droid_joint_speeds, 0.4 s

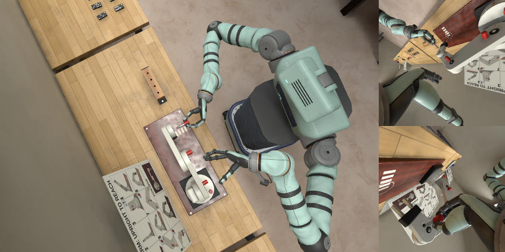R joints 43 53 -32 133 23 -32 -36, 538 -74 956, 98 18 1, -18 98 1, 9, tips 13 28 104, 18 51 105, 3 49 104. L joints 109 79 -48 134 86 -83 -25, 518 134 1176, 99 15 0, -13 84 53, 81, tips 13 11 103, 18 -89 104, 3 -90 105. Torso joints 141. Base. Camera 591 94 2055, -5 -14 -99, -94 34 0

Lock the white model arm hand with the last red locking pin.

[0.05, -0.05, -0.02, -0.05, 0.00, -0.04, 0.00, 1.00, 0.000, -0.001, 0.003, 0.000, 0.000, 0.000, 0.000, 0.000, 0.000, 0.00, 0.00, 0.00, 0.00, 0.00, 0.00, 0.00, 0.00, 0.000, 0.000, 0.000, 0.000, 0.000, 0.000, 0.000, 0.000, 0.000, 0.000, 0.000, 0.000, 0.000]
